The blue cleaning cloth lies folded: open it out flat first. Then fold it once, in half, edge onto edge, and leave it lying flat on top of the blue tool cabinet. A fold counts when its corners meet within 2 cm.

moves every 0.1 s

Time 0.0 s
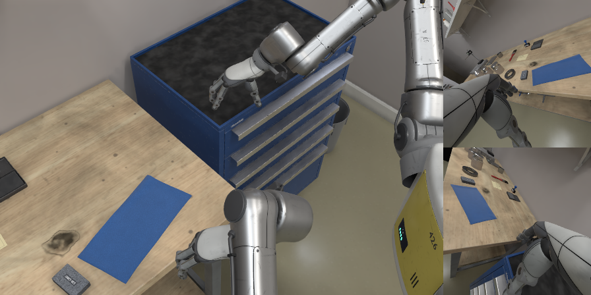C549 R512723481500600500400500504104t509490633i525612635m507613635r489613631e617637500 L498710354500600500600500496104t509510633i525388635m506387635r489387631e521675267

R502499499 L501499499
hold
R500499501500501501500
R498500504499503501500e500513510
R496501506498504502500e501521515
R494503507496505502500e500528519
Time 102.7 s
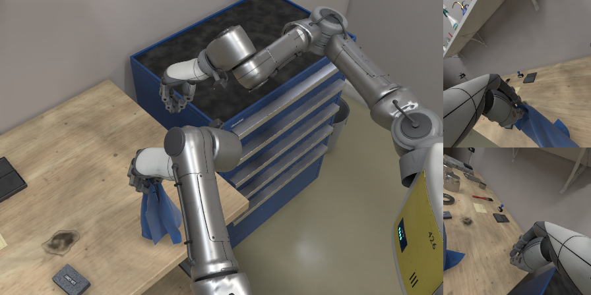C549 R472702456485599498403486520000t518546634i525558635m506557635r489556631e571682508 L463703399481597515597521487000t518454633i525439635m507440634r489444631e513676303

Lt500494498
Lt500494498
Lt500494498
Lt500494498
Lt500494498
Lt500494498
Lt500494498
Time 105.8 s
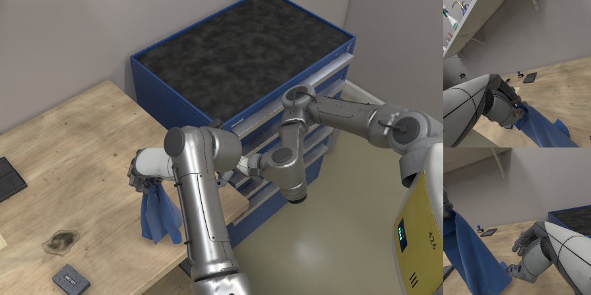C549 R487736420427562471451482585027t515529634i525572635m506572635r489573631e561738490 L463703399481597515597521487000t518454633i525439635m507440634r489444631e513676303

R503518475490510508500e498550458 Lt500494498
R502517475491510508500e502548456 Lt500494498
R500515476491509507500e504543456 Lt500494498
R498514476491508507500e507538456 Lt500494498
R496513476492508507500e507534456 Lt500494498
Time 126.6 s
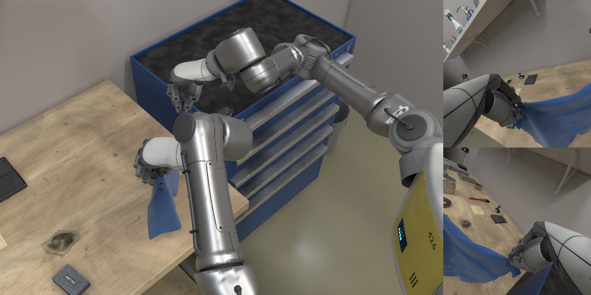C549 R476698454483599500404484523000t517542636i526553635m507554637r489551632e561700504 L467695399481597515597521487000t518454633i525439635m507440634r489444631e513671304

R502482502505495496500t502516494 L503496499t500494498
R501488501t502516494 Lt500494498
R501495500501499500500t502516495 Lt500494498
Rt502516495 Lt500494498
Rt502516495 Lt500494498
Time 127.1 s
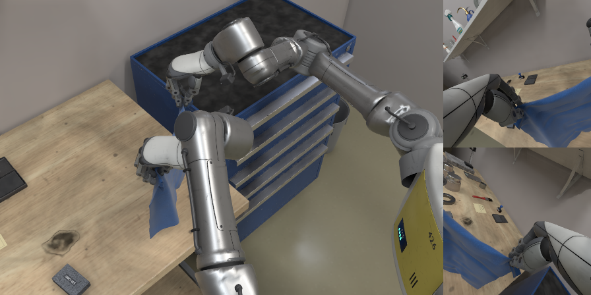C549 R476694454486599502403486519000t517542635i526553635m507554637r489551632e560696503 L467694399481597515597521487000t518454633i525439635m507440634r489444631e514670304

Rt502516495 Lt500494498
Rt502516495 Lt500494498
Rt502516495 Lt500494498
Rt502516494 Lt500494498
Rt502516494 Lt500494498
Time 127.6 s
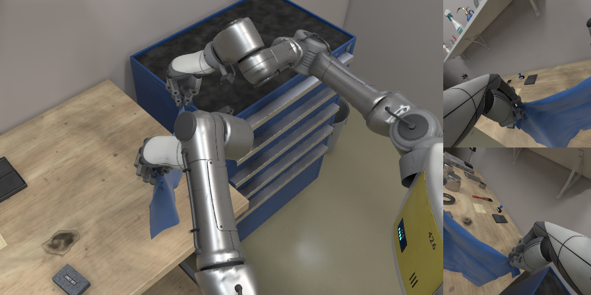C549 R476694454486599502403486519000t517542635i526553635m507554637r489551632e560696503 L467694399481597515597521487000t518454633i525439635m507440634r489444631e514670304

Rt502516495 Lt500494498
Rt502516495 Lt500494498
Rt502516495 Lt500494498
Rt502516495 Lt500494498
Rt502516495 Lt500494498
Rt502516495 Lt500494498
Rt502516494 Lt500494498
Rt502516494 Lt500494498
Rt502516494 Lt500494498
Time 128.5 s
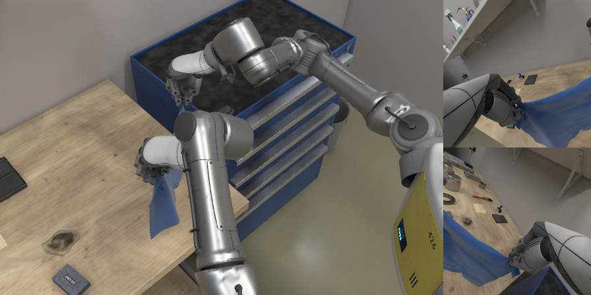C549 R476694454486599502403486519000t517542635i526553635m507554637r489551632e560696503 L467694399481597515597521487000t518454633i525439635m507440634r489444631e514670304

Rt502516495 Lt500494498
Rt502516495 Lt500494498
Rt502516495 Lt500494498
Rt502516495 Lt500494498
Rt502516495 Lt500494498
Rt502516495 Lt500494498
Rt502516495 Lt500494498
Rt502516495 Lt500494498
Rt502516494 Lt500494498
Rt502516494 Lt500494498
Rt502516494 Lt500494498
Rt502516495 Lt500494498
Rt502516495 Lt500494498
Rt502516495 Lt500494498
Rt502516495 Lt500494498
Rt502516495 Lt500494498
Rt502516495 Lt500494498
Rt502516495 Lt500494498
Rt502516495 Lt500494498
Rt502516494 Lt500494498
Rt502516494 Lt500494498
Rt502516494 Lt500494498
Rt502516495 Lt500494498
Rt502516495 Lt500494498
Rt502516495 Lt500494498
Rt502516495 Lt500494498
Rt502516495 Lt500494498
Rt502516495 Lt500494498
Rt502516495 Lt500494498
Rt502516495 Lt500494498
Rt502516494 Lt500494498
Rt502516494 Lt500494498
Rt502516495 Lt500494498
Rt502516495 Lt500494498
Rt502516495 Lt500494498
Rt502516495 Lt500494498
Rt502516495 Lt500494498
Rt502516495 Lt500494498
Rt502516494 Lt500494498
Rt502516494 Lt500494498
Rt502516495 Lt500494498
Rt502516495 Lt500494498
Rt502516495 Lt500494498
Rt502516495 Lt500494498
Rt502516495 Lt500494498
Rt502516495 Lt500494498
Rt502516494 Lt500494498
Rt502516494 Lt500494498
Rt502516495 Lt500494498
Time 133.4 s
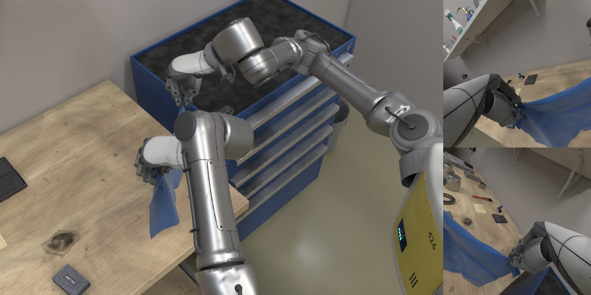C549 R476694454486599502403486519000t517542635i526553635m507554637r489551632e560696503 L467694399481597515597521487000t518454633i525439635m507440634r489444631e514670304

Rt502516495 Lt500494498
Rt502516495 Lt500494498
Rt502516495 Lt500494498
Rt502516495 Lt500494498
Rt502516495 Lt500494498
Rt502516495 Lt500494498
Rt502516494 Lt500494498
Rt502516494 Lt500494498
Rt502516495 Lt500494498
Rt502516495 Lt500494498
Rt502516495 Lt500494498
Rt502516495 Lt500494498
Rt502516495 Lt500494498
Rt502516495 Lt500494498
Rt502516495 Lt500494498
Rt502516494 Lt500494498
Rt502516494 Lt500494498
Rt502516495 Lt500494498
Rt502516495 Lt500494498
Rt502516495 Lt500494498
Rt502516495 Lt500494498
Rt502516495 Lt500494498
Rt502516495 Lt500494498
Rt502516495 Lt500494498
Rt502516495 Lt500494498
Rt502516494 Lt500494498
Rt502516494 Lt500494498
Rt502516494 Lt500494498
Rt502516495 Lt500494498
Rt502516495 Lt500494498
R498501499t502516495 L498501499t500494498
R493505500t502516495 L494505500t500494498
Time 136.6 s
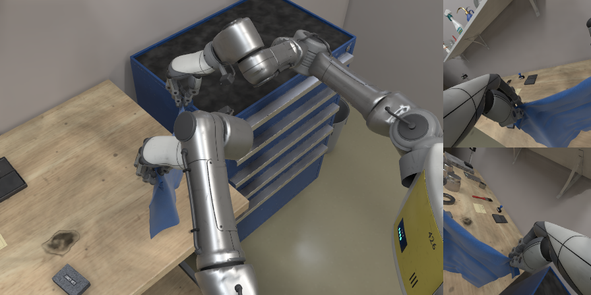C549 R476695454486599502403486519000t517542635i526553635m507554637r489551632e560696503 L467695400481597515597521487000t518454633i525439635m507440634r489444631e514670304

R489509501t502516495 L489509500t500494498
R486511501t502516495 L486512501t500494498
R484513501t502516495 L484513502t500494498
R483514502501500500500t502516495 L482514502t500494498
R481516503500500499500t502516495 L481516502501501501500t500494498
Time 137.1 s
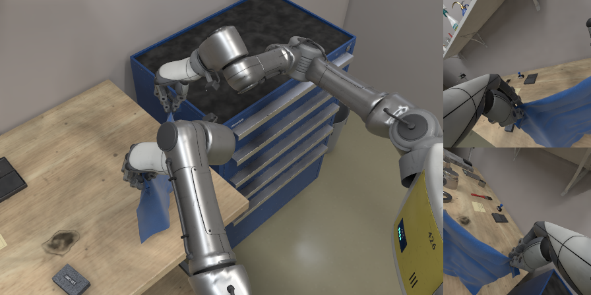C549 R469701456487599502403486519000t517542636i526553635m507554637r489551632e557700501 L460701401482597515597520487000t518454633i525439635m507440634r489444631e513674306

R479518503t502516495 L479518502t500494498
R477519502t502516495 L478519502502502502500t500494498
R477520502t502516494 L478520503t500494498
R478521503t502516494 L478521502502502503500t500494498
R478522503t502516494e491509491 L478522502502502503500t500494498
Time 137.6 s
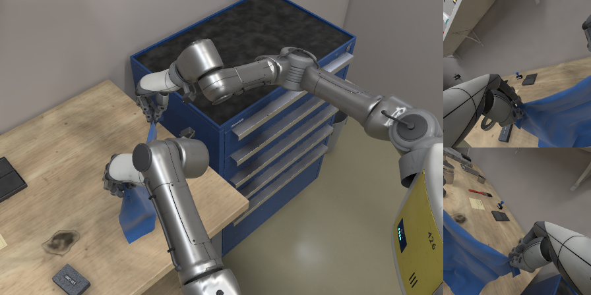C549 R455712458488599502403488519000t517542635i526553635m507554637r489551632e552705496 L446712403480596517596523485000t518454633i525439635m507440634r489444631e512682308

R478523503500500500500t502516495 L478524502502502504500t500494498e498523508
R477524503t502516495 L478524503502501504500t500494498
R477525503501499501500t502516495 L478525502502502505500t500494498
R478525503t502516495 L478525503502502505500t500494498
R478523503t502516495 L478524502502502505500t500494498
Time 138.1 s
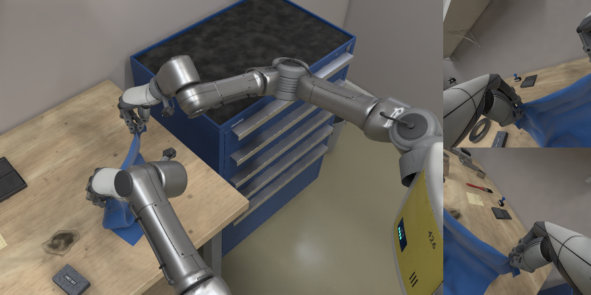C549 R442726460489599503402488518000t517542635i526553635m507554637r489551632e548710491 L433726405475595520594529482000t518454633i525439635m507440634r489444631e512691312

R478523503500499501500t502516495 L479523502502502505500t500494498
R478523503t502516495 L479523502502502506500t500494498
R477523504t502516495 L478523503503503506500t500494498
R476523503500500502500t502516495 L477524502503503506500t500494498
R476523503t502516495 L477525502503503506500t500494498
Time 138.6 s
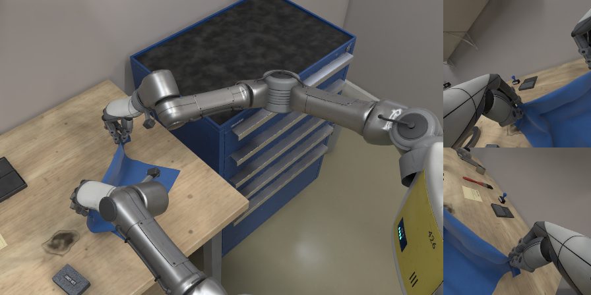C549 R429739462488599502402488517000t517542636i526553635m507554637r489551632e542715484 L420739407468591525590538479000t518454633i525439635m507440634r489444631e513699318

R478522503501499502500t502516495 L478522502503503506500t500494498
R480520502t502516494 L480520502503502506500t500494498
R484516502t502516494 L484517502503502505500t500494498
R487512501500500502500t502516495 L489513501503502504500t500494498
R492507500t502516495 L494507499502501503500t500494498
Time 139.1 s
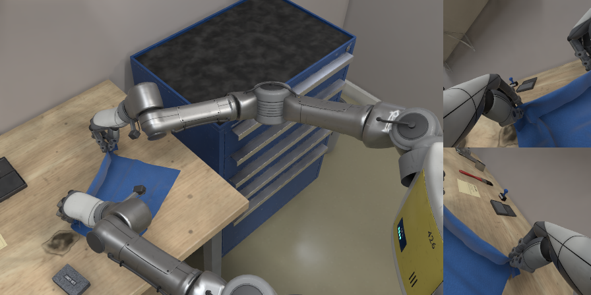C549 R419750464487599502402487516000t517542635i526553635m507554637r489551632e537717476 L409750409462588530586545476000t518454633i525439635m507440634r489444631e516705331

Rt502516495 L500502498t500494498
Rt502516495 Lt500494498
Rt502516495 Lt500494498
Rt502516495 L504498498t500494498
Rt502516495 Lt500494498
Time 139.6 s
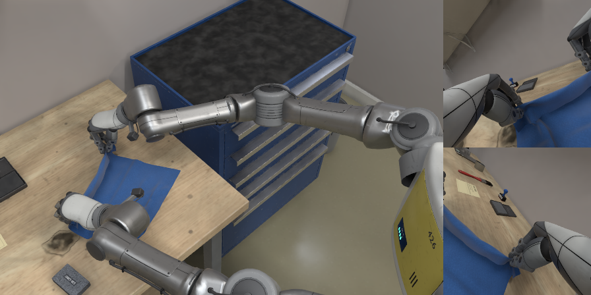C549 R418750464486599502402486516000t517542636i526553635m507554637r489551632e536718475 L408751409461587531585547476000t518454633i525439635m507440634r489444631e517706334

Rt502516495 Lt500494498
Rt502516495 Lt500494498
Rt502516494 Lt500494498
Rt502516494 Lt500494498
Rt502516495 Lt500494498
Rt502516495 Lt500494498
Rt502516495 Lt500494498
Rt502516495 Lt500494498
Rt502516495 Lt500494498
Rt502516495 Lt500494498
Rt502516495 Lt500494498
Rt502516495 Lt500494498
Rt502516495 Lt500494498
Rt502516494 Lt500494498
Rt502516494 Lt500494498
Rt502516495 Lt500494498
Rt502516495 Lt500494498
Rt502516495 Lt500494498
Rt502516495 Lt500494498
Rt502516495 Lt500494498
Rt502516495 Lt500494498
Rt502516495 Lt500494498
Rt502516495 Lt500494498
Rt502516495 Lt500494498
Rt502516494 Lt500494498
Rt502516494 Lt500494498
Rt502516495 Lt500494498
Rt502516495 Lt500494498
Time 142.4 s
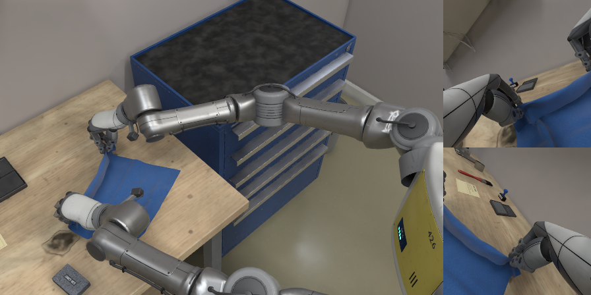C549 R418750464486599502402486516000t517542636i526553635m507554637r489551632e536718475 L408751409461587531585547476000t518454633i525439635m507440634r489444631e517706334

Rt502516495 Lt500494498
Rt502516495 Lt500494498
Rt502516495 Lt500494498
Rt502516495 Lt500494498
Rt502516495 Lt500494498
Rt502516495 Lt500494498
Rt502516495 Lt500494498
Rt502516494 Lt500494498
Rt502516494 Lt500494498
Rt502516495 Lt500494498
Rt502516495 Lt500494498
Rt502516495 Lt500494498
Rt502516495 Lt500494498
Rt502516495 Lt500494498
Rt502516495 Lt500494498
Rt502516495 Lt500494498
Rt502516495 Lt500494498
Rt502516495 Lt500494498
Rt502516494 Lt500494498
Rt502516494 Lt500494498
Rt502516495 Lt500494498
Rt502516495 Lt500494498
Rt502516495 Lt500494498
Rt502516495 Lt500494498
Rt502516495 Lt500494498
Rt502516495 Lt500494498
Rt502516495 Lt500494498
Rt502516495 Lt500494498
Rt502516495 Lt500494498
Rt502516495 Lt500494498
Rt502516494 Lt500494498
Rt502516494 Lt500494498
Rt502516495 Lt500494498
Rt502516495 Lt500494498
Rt502516495 Lt500494498
Rt502516495 Lt500494498
Rt502516495 Lt500494498
Rt502516495 Lt500494498
Rt502516495 Lt500494498
Rt502516495 Lt500494498
Rt502516495 Lt500494498
Rt502516494 Lt500494498
Rt502516494 Lt500494498
Rt502516495 Lt500494498
Rt502516495 Lt500494498
Rt502516495 Lt500494498
Rt502516495 Lt500494498
Rt502516495 Lt500494498
Rt502516495 Lt500494498
Rt502516495 Lt500494498
Rt502516495 Lt500494498
Rt502516495 Lt500494498
Rt502516495 Lt500494498
Rt502516494 Lt500494498
Rt502516494 Lt500494498
Rt502516495 Lt500494498
Rt502516495 Lt500494498
Rt502516495 Lt500494498
Rt502516495 Lt500494498
Rt502516495 Lt500494498
Rt502516495 Lt500494498
Rt502516495 Lt500494498
Rt502516495 Lt500494498
Rt502516495 Lt500494498
Rt502516495 Lt500494498
Rt502516494 Lt500494498
Rt502516494 Lt500494498
Rt502516495 Lt500494498
Rt502516495 Lt500494498
Rt502516495 Lt500494498
Rt502516495 Lt500494498
Rt502516495 Lt500494498
Rt502516495 Lt500494498
Rt502516495 Lt500494498
Rt502516495 Lt500494498
Rt502516495 Lt500494498
Rt502516495 Lt500494498
Rt502516494 Lt500494498
Rt502516494 Lt500494498
Rt502516495 Lt500494498
Rt502516495 Lt500494498
Rt502516495 Lt500494498
Rt502516495 Lt500494498
Rt502516495 Lt500494498
Rt502516495 Lt500494498
Rt502516495 Lt500494498
Rt502516495 Lt500494498
Rt502516495 Lt500494498
Rt502516495 Lt500494498
Rt502516494 Lt500494498
Rt502516494 Lt500494498
Rt502516495 Lt500494498
R504497499500500499500t502516495 L507496497499499499500t500494498
R509494498500501498500t502516495 L511493497498498494500t500494498
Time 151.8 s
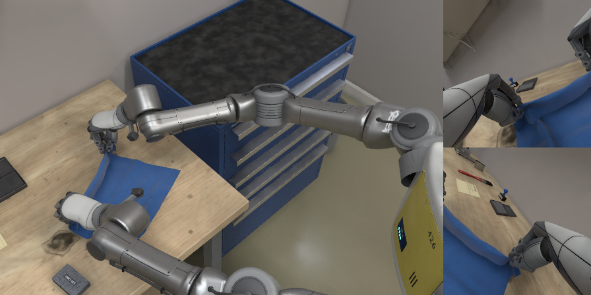C549 R418750464487599502402487516000t517542635i526553635m507554637r489551632e537718475 L408751409461587530586546476000t518454633i525439635m507440634r489444631e517706334

R514491497499501496500t502516495 L515489496496497490500t500494498
R518489496499501495500t502516495 L518487496494497487500t500494498
R521488495499501495500t502516495 L520486495493497485500t500494498
R523488494499501495500t502516495 L522486495493497484500t500494498
R523489493499501494500t502516495e504493508 L522487494493498485500t500494498
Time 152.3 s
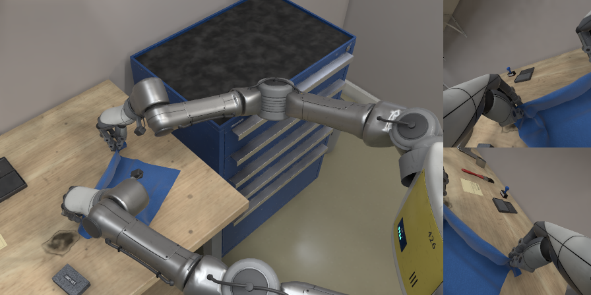C549 R427745462494600501402494518000t517542636i526553635m507554637r489551632e540716480 L416745408482596519595522478000t518454633i525439635m507440634r489444631e516697335

R521490493499501494500t502516495 L521489494493499487500t500494498
R516492494499501496500t502516495 L517492494495499490500t500494497
R509495497t502516494 L510494495t500493497
Rt502516494 L505498496499500498500t500493498
R501498498500500499500t502516495 Lt500493498m500502500
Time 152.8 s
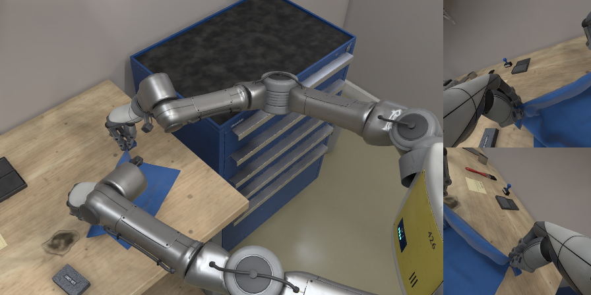C549 R434743461499600500402499520000t517542635i526553635m507554637r489551632e542715483 L422743406496599512597507478000t518454633i525439635m507440634r489444631e517692338

Rt502516495 Lt500493498
Rt502516495 L504498498t500493497r500501500
Rt502516495 Lt500493497i499506498m500503499
Rt502516495 Lt500493497
R501499499t502516495 Lt500493498
Rt502516495 Lt500493498
Rt502516495 Lt500493497
Rt502516495 Lt500492497
Rt502516495 Lt500492497i499506498
Rt502516495 Lt500492498
Rt502516494 Lt500492498
Rt502516494 Lt500492497
Rt502516495 Lt500492497i499507498r500501500
Rt502516495 Lt500492497
Rt502516495 Lt500492497
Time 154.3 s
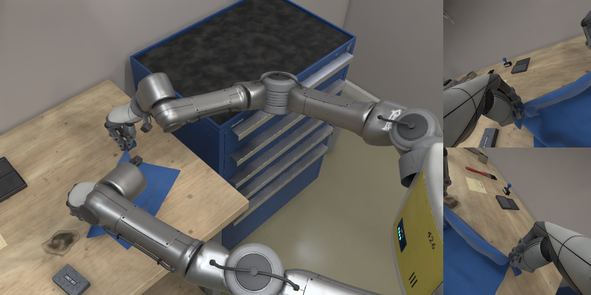C549 R434743461500600500402500520000t517542636i526553635m507554637r489551632e541714483 L422743406496599512597507478000t518454634i525440636m507441635r489446631e517692339

Rt502516495 Lt500492497
Rt502516495 Lt500492497
Rt502516495 Lt500492497
Rt502516495 Lt500492497
Rt502516495 Lt500492497
Rt502516495 Lt500492497
Rt502516495 Lt500492497
Rt502516495 Lt500492497
Rt502516494 Lt500492497
Rt502516494 Lt500492497
Rt502516495 Lt500492497
Rt502516495 Lt500492497
Rt502516495 Lt500492497
Rt502516495 Lt500492497
Rt502516495 Lt500492497
Rt502516495 Lt500492497
Rt502516495 Lt500492497
Rt502516495 Lt500492497
Rt502516495 Lt500492497
Rt502516495 Lt500492497
Rt502516495 Lt500492497
Rt502516494 Lt500491497
Rt502516494 Lt500491497
Rt502516495 Lt500492497
Rt502516495 Lt500492497
Rt502516495 Lt500492497
Rt502516495 Lt500492497
Rt502516495 Lt500492497
Rt502516495 Lt500492497
Rt502516495 Lt500492497
Rt502516495 Lt500492497
Rt502516495 Lt500492497
Rt502516495 Lt500492497
Rt502516495 Lt500492497
Rt502516494 Lt500492497
Rt502516494 Lt500492497
Rt502516495 Lt500491497
Rt502516495 Lt500491497
Rt502516495 Lt500492497
Rt502516495 Lt500492497
Rt502516495 Lt500492497
Rt502516495 Lt500492497
Rt502516495 Lt500492497
Rt502516495 Lt500492497
Rt502516495 Lt500492497
Rt502516495 Lt500492497
Rt502516495 Lt500492497
Rt502516494 Lt500492497
Rt502516494 Lt500492497
Rt502516495 Lt500491497
Rt502516495 Lt500491497
Rt502516495 Lt500492497
Rt502516495 Lt500492497
Rt502516495 Lt500492497
Rt502516495 Lt500492497
Rt502516495 Lt500492497
Rt502516495 Lt500492497
Rt502516495 Lt500492497
Rt502516495 Lt500491497
Rt502516495 Lt500491497
Rt502516495 Lt500492497
Rt502516494 Lt500492497
Rt502516494 Lt500492497
Rt502516495 Lt500492497
Rt502516495 Lt500492497
Rt502516495 Lt500491497
Rt502516495 Lt500491497
Rt502516495 Lt500492497
Rt502516495 Lt500492497
Rt502516495 Lt500492497
Rt502516495 Lt500491497
Rt502516495 Lt500491497
Rt502516495 Lt500492497
Rt502516495 Lt500492497m500503499
Rt502516495 Lt500491497
Rt502516494 Lt500491497
Rt502516494 Lt501491497
Rt502516495 Lt501491497
Rt502516495 Lt501491497
Rt502516495 Lt501491497
Rt502516495 Lt501491497
Rt502516495 Lt501491497
Rt502516495 Lt501491497
Rt502516495 Lt501491497
Rt502516495 Lt501491497
Rt502516495 Lt501491497
Rt502516495 Lt501491497
Rt502516495 Lt501491497
Rt502516495 Lt501491497
Rt502516495 Lt501491497
Rt502516494 Lt501491497
Rt502516494 Lt501491497
Rt502516495 Lt501491497
Rt502516495 Lt501491497i499508498r500501500
Rt502516495 Lt501491497
Rt502516495 Lt501491496i499508497m499504498
Rt502516495 Lt501490497
Rt502516495 Lt501490497
Rt502516495 Lt501490497m500504499
Rt502516495 Lt501491496
Rt502516495 Lt501491496
Rt502516495 Lt501490496
Rt502516495 Lt501490497
Rt502516495 Lt501490497
Rt502516495 Lt501490497
Rt502516494 Lt501490496
Rt502516494 Lt501490496
Rt502516495 Lt501490496
Rt502516495 Lt501490496
Rt502516495 Lt501490496
Rt502516495 Lt501490496
Rt502516495 Lt501490497
Rt502516495 Lt501490497
Rt502516495 Lt501490497
Rt502516495 Lt501490496
Rt502516495 Lt501490496
Rt502516495 Lt501490496
Rt502516495 Lt501490496
Rt502516495 Lt501490497
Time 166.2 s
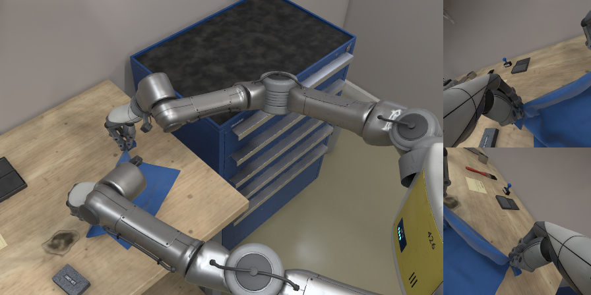C549 R434743461500600500402500520000t517542636i526553635m507554637r489551632e541714483 L422743406496599512597507478000t518455634i525441636m506442636r489447631e517692339

Rt502516495 Lt501490497
Rt502516494 Lt501490497
Rt502516494 Lt501490496
Rt502516495 Lt501490496
Rt502516495 Lt501490496
R504491499t502516495 L507491497500499501500t501490496
R508480499t502516495 L511480497500498501500t501490496
R512469498t502516495 L515469496499497500500t501490497
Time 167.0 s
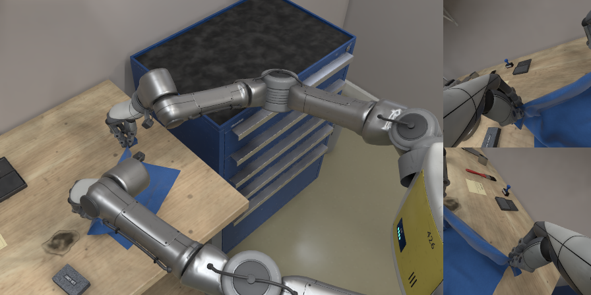C549 R435739461500600500402500520000t517542636i526553635m507554637r489551632e542713484 L424739406495599512598507480000t518455634i525441635m506442635r489447631e516691334

R515463499499500500500t502516495 L518463496499497500500t501490497
R517462499t502516495 L521461497499497500500t501490497
R518464499499500500500t502516495 L522463497499496499500t501490496e499485492
R520467498t502516495 L523466497499496499500t501490496
R523469497t502516495 L524469496499496499500t501490496
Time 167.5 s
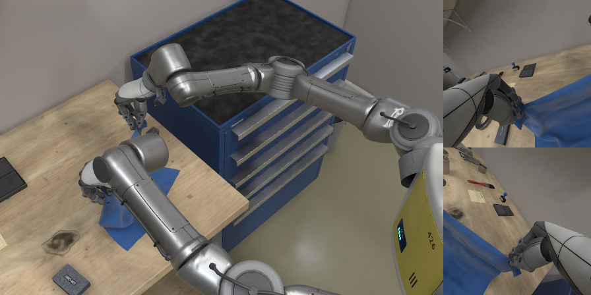C549 R445720460499600498402499520000t517542636i526553635m507554637r489551632e545706489 L435720405494599509599508487000t518455634i525441635m506442636r489447631e514683325

R525470495499499499500t502516495 L527471494498496499500t501490496
R528472494t502516495e509488510 L530471494498495499500t501490496
R529475494499499500500t502516495e510488511 L531473494499495498500t501490497
R529477494499499500500t502516494 L531476494499496498500t501490497
R529480494t502516494 L530480494498497498500t501490497
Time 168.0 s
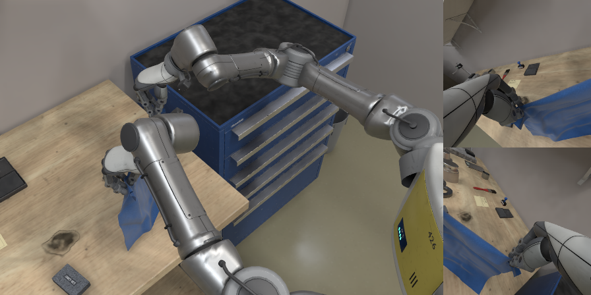C549 R459706458498600497402499518000t517542635i526553635m507554637r489551631e551700496 L450706402494600507600506495000t518455634i525441635m506442636r489447631e514674318

R529484494499500499500t502516495 L529484494497497498500t501490496
R528487494t502516495 L529486495498497497500t501490496
R528488495499500499500t502516495 L529487495498497496500t501490496
R528489494t502516495 L528489495498498496500t501490496e501496500
R527490495499500499500t502516495 L526490495498498497500t501490496
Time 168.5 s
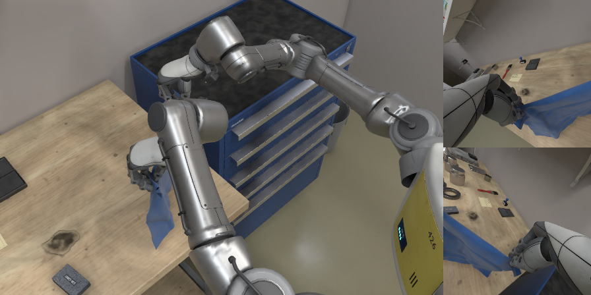C549 R474700455498600496402499518000t517542636i526553635m507554637r489551632e557697501 L464700400498600503600502500000t518455634i525441635m506442635r489447631e514669315

R524492495t502516495 L524492495498498497500t501490497
R521493495t502516495 L521493495t501490497
R519495495t502516495 L519494496500499499500t501490497
R518495496t502516495e509493506 L518495496t501490496
R516495497t502516495e513487508 L517496496t501490496
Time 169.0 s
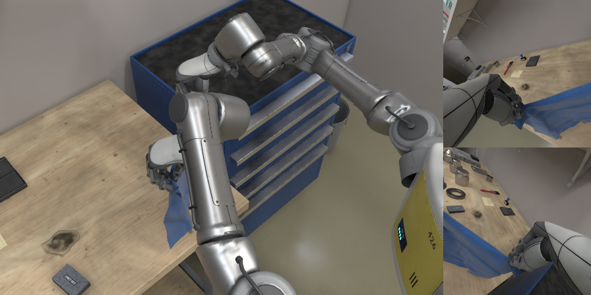C549 R484698454499600496402500519000t517542636i526553635m507554637r489551632e563695505 L475698398499600502600501502000t518455634i525441635m506442636r489447631e515666313

R515496497t502516495e512488508 L515496497499499499500t501490496
R512495497499499500500t502516495e508492504 L512495497t501490496
R509495497t502516494e505496503 L509495498t501490497
R506495498t502516494 L506495498t501490497
R505494498t502516495 L505494498t501490497
